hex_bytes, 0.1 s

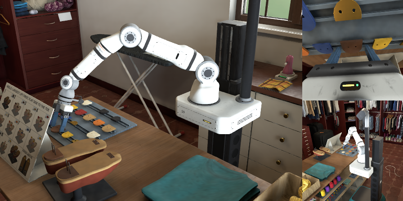R -470 773 1448, -31 91 -29, 68 0 -74, 73. Base. Camera 806, -1 41 91, 100 2 0

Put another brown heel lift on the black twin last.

800800800800800800B31800800800
